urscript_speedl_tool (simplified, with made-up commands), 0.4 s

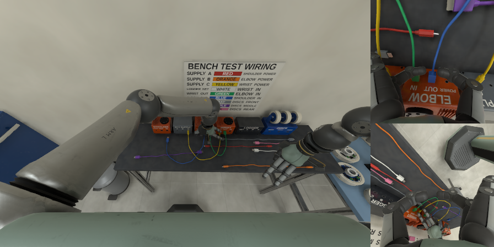R 397 544 214, -17 98 5, -58 -6 -81, 15, tips 0 -17 129, 23 100 131, 0 16 131, -23 96 135. L 122 671 439, 4 98 20, -100 4 2, 20, tips 0 18 129, 23 -102 130, 0 -19 130, -23 -103 129. Base. Head 0 51. Camera 707, 0 78 63, 100 0 0

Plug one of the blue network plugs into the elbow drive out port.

right: speedl(in_tool([0.000, 0.000, 0.000, 0.00, 0.00, 0.00]), a=5)
right: rq_move(224)
right: set_thumb([0.000, 0.000, 0.000])
right: set_index([0.000, 0.000, 0.000])
right: set_middle([0.000, 0.000, 0.000])
right: set_ring([0.000, 0.000, 0.000])
left: speedl(in_tool([0.006, 0.008, -0.059, 0.04, 0.02, -0.01]), a=5)
left: rq_move(217)
left: set_thumb([0.000, 0.000, 0.000])
left: set_index([0.000, 0.003, 0.003])
left: set_middle([0.000, 0.010, 0.002])
left: set_ring([0.000, 0.000, 0.000])
set_base([0.000, 0.000, 0.000])
set_head([0.00, 0.00])
